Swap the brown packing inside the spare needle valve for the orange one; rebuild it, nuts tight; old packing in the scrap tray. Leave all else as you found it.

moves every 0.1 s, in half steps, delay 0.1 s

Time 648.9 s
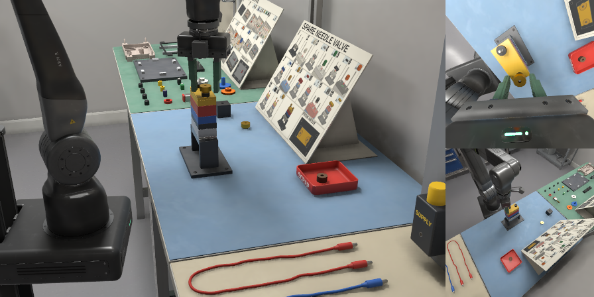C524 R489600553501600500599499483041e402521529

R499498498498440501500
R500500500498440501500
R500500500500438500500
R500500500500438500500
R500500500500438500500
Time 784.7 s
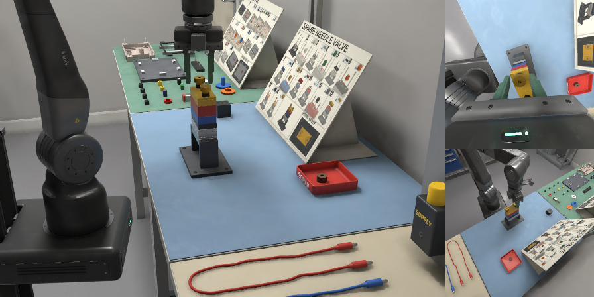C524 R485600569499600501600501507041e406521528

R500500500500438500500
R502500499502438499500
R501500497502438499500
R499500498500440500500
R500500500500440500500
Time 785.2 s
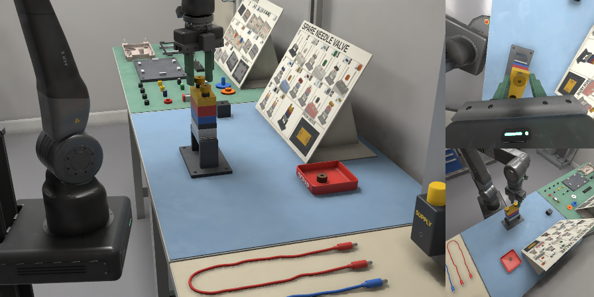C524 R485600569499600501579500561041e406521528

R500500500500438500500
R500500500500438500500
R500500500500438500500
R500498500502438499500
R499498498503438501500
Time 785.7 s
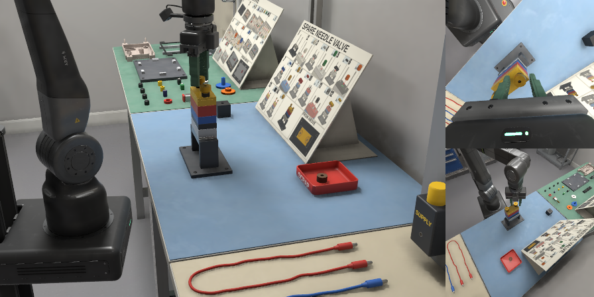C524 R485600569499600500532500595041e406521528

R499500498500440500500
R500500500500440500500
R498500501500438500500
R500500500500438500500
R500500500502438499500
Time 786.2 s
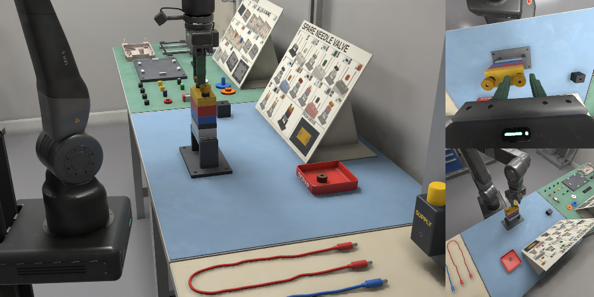C524 R485600569498600500475499597041e406521528

R499500498502438499500
R499500498500440500500
R502500499500440500500
R502500499500438500500
R499498498502438499500
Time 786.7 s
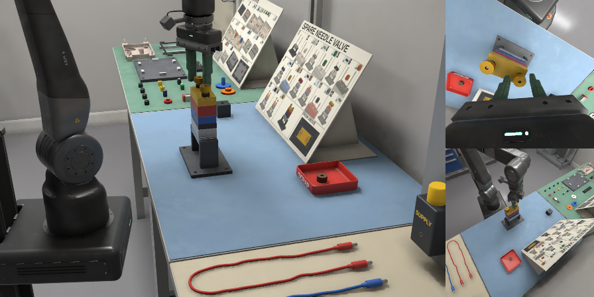C524 R485600569498600500426499567041e406521528

R498498501502438499500
R500500500500446500500
R500500500500470500500
hold
R499500498500500500500
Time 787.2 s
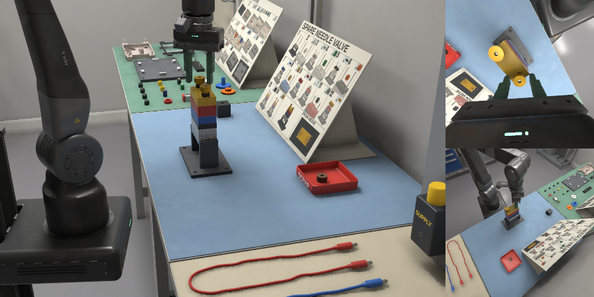C524 R485600569498600500405498531041e406521528

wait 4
R502500499500500500497
hold
hold
R499498498500500500497
R499498498500500500497
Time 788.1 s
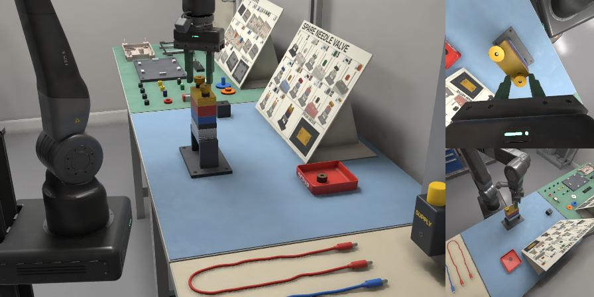C524 R486600569498600500405498531038e406521529

R500500500500500500497
R500500500500500500497
R500500500500500500497
R500500500500500500497
R500500500500500500497
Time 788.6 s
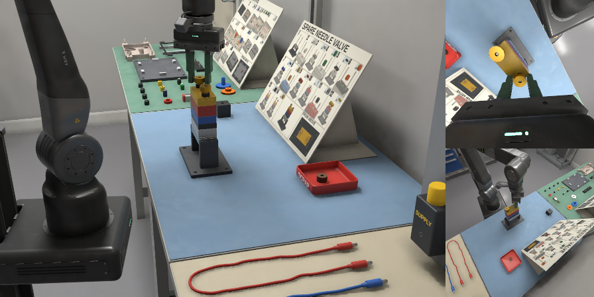C524 R486600569498600500405498531031e406521528

R499500498500500500497
R499500498500500500497
hold
R499500498500500500497
hold
R500500500500500500497
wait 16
R500500500500510500500
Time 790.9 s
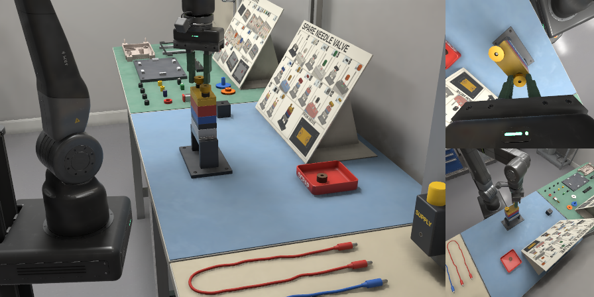C524 R485600569498600500405498531026e406521528

R500500500500540500500
R500500500500566500500
R500500500498578501500
R499500498498580501500
R500500500500580500500
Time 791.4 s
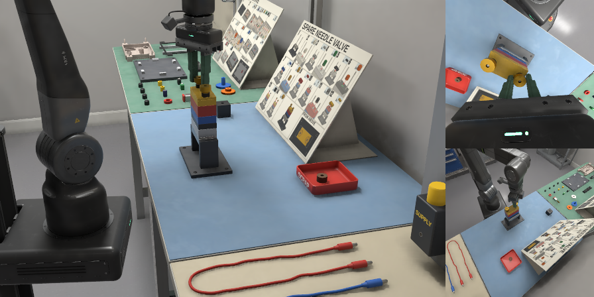C524 R485600569498600500431499572026e406521529

R500500500500580500500
R499500498498580501500
R499500498498580501500
R500500500500580500497
R500500500500580500500
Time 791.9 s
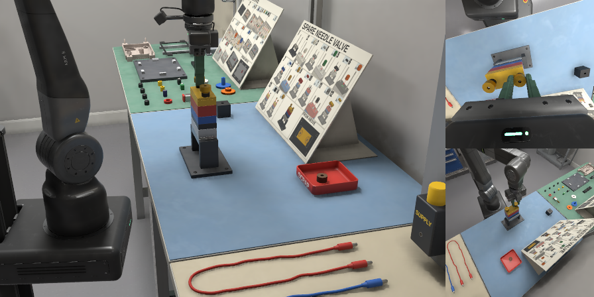C524 R485600569499600500498500600026e406521528

R500500500501580502500
R500500500501580502500
R501500497498580501500
R499500498497580499500
R500500500498580501500
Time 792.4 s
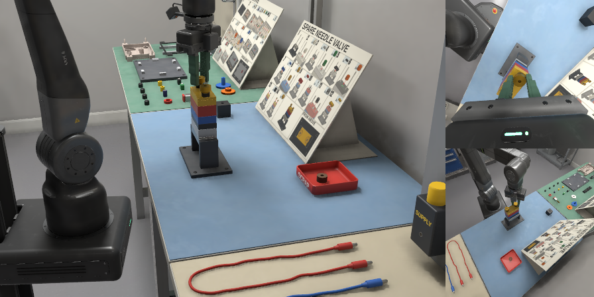C524 R486600569499600501567500575026e406521528

R500500500498580501500
R501500497498582501500
R500500500500480500500
hold
hold
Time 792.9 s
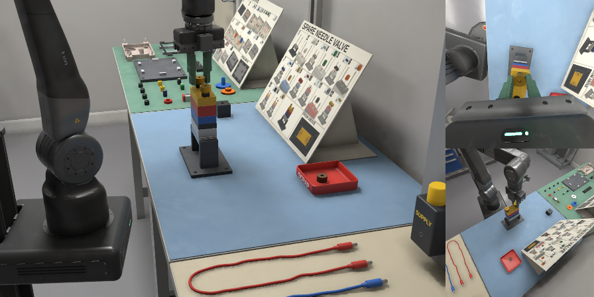C524 R486600569499600501586501552026e406521528

hold
hold
R500500500500500500515
hold
hold
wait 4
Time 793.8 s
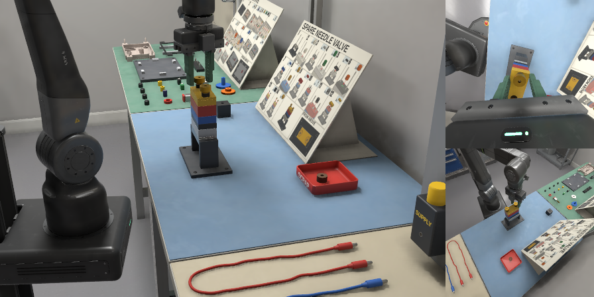C524 R486600569499600501585501553041e406521528

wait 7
R500500500500492500500
R500500500500470500500
R500500500500448500500
R499498498502438499500
R499498498502438499500
R499500498500440500500
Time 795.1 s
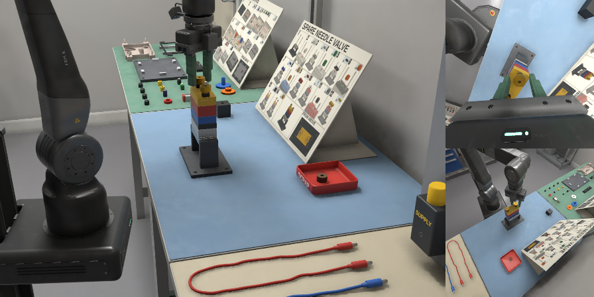C524 R485600569499600501563500578041e406521528

R500500500500446500500
R500500500500468500500
hold
hold
hold
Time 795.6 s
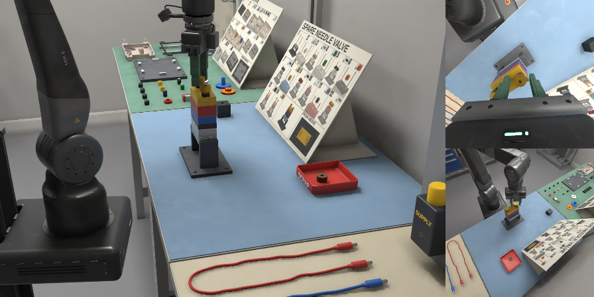C524 R485600569499600500531500595041e406521528

hold
R498500501
hold
hold
R502500499500500500493
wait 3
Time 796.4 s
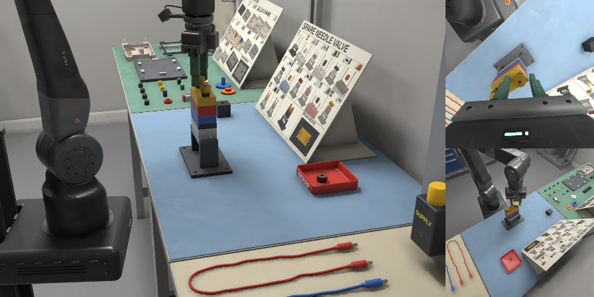C524 R485600569499600500531500595041e406521528

R499498498500500500493
hold
R500500500500500500493
hold
hold
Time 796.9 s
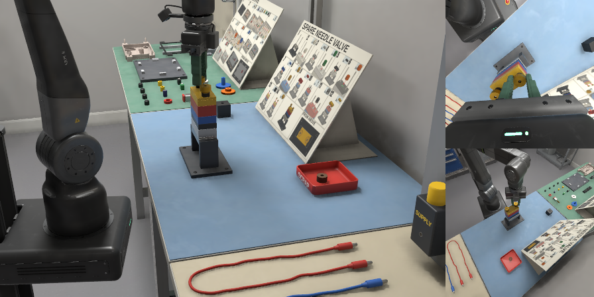C524 R485600569499600500531500595026e406521528

hold
R500500500500500500493
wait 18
R500500500500504500500
R500500500500512500500
R500500500500518500500
R500500500500522500500
R500500500500522500500
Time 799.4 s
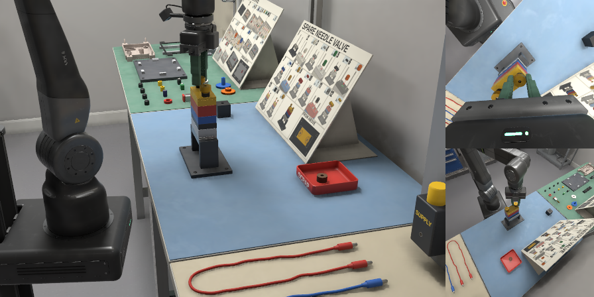C524 R485600569499600500539500592026e406521528

R500500500500522500500
R500500500500524500500
R500500500500524500500
R500500500500522500500
R500500500500522500500
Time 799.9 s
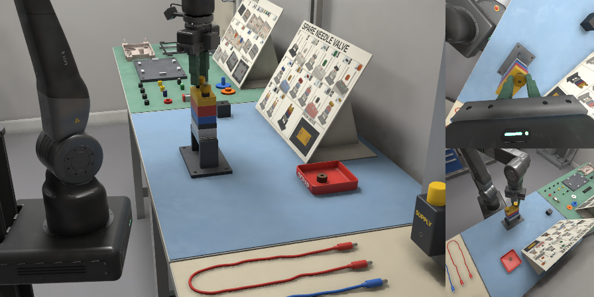C524 R485600569499600501557500582026e406521528

R500500500500522500500
R500500500500524500500
R500500500500524500500
R499500498500522500500
R499500498500522500500
